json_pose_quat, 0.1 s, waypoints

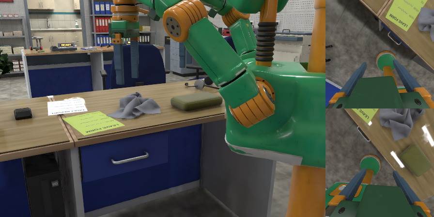R 291 -154 349, 0 0 -100, 0 -100 0, 80. L 383 98 341, 0 0 -100, 0 -100 0, 80. Camera 67 771 476, 30 -91 -29, -95 -31 -1
{"right": {"position": [0.291, -0.154, 0.349], "rotation": [0.000, -1.000, 0.000, 0.001], "gripper": 0.080}, "left": {"position": [0.383, 0.098, 0.341], "rotation": [0.000, 1.000, 0.000, 0.000], "gripper": 0.080}}

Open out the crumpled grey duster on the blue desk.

{"right": {"gripper": 0.077}, "left": {"gripper": 0.076}}
